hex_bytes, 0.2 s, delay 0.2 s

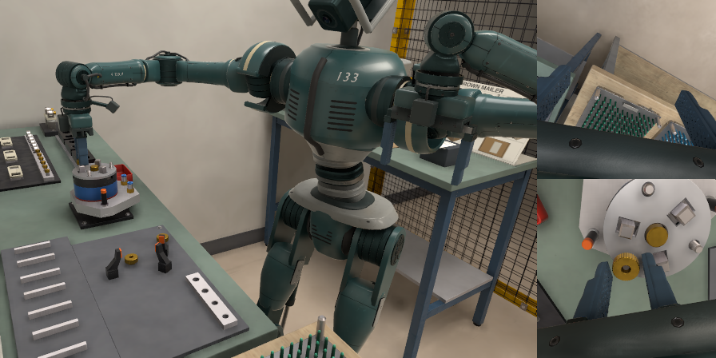R -452 399 1047, 0 100 0, 52 0 -86, 32. L 264 234 668, 0 100 0, 77 0 -64, 110. Base. Camera 536, 2 38 93, 100 -6 0

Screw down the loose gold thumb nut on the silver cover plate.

7FA7F37FF7F97FA9D1FF0800800800800800800000800800800
